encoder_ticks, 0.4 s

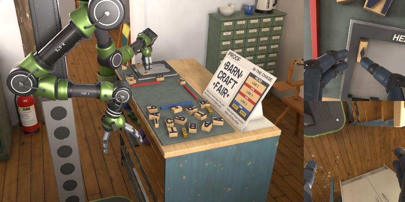R joints 10 -58 142 -1 -107 -3, 108 -225 96, 27 -3 -96, 96 -11 27, 126, tips 0 -75 146, 12 74 147, -12 74 147. L joints 36 11 90 -33 -79 -120, 448 563 85, 4 0 -100, -10 100 0, 19, tips 0 19 145, 12 -17 147, -12 -17 147. Torso joints 755. Base. Camera -111 -1318 876, 27 84 -47, 95 -30 -1
2159,1383,3658,2033,826,2012,126,0,-75,146,12,74,147,-12,74,147,2463,2177,3075,1670,1153,681,19,0,19,145,12,-17,147,-12,-17,147,755,0,0,2048

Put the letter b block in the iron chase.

2159,1383,3658,2033,826,2012,126,0,-75,146,12,74,147,-12,74,147,2322,2073,3242,1581,977,1022,20,0,19,145,12,-18,147,-12,-18,147,755,0,0,2048
